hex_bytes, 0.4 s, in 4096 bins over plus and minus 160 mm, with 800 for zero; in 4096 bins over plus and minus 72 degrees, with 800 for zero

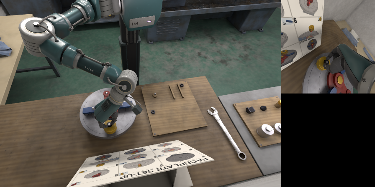R -118 622 283, 0 100 -1, -85 0 -53, 6, tips 16 32 124, 16 61 125, 7 45 62, -10 43 56, -22 42 51. Base. Camera 734, 2 82 58, 100 -2 0

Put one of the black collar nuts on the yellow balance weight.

7F27F57F980C7FD2B8E127FA7D38057FF82C804800800800800800800800800800800800800
